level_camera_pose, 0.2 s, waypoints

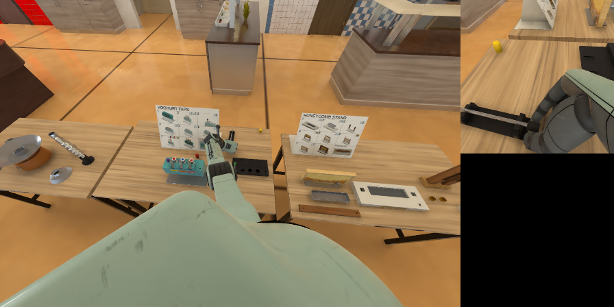R -4 874 684, -8 80 59, 95 24 -19, 9, tips 20 35 149, 21 74 150, 8 53 89, -13 48 80. Base. Head 53 55. Camera 902, 0 82 57, 100 0 0
R499718421492580559595524481009t500500500i500500500m500500500r500500500 B500500500 E500500

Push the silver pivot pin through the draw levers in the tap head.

R499718421492580559595524481003t499504500i500495500 E499500
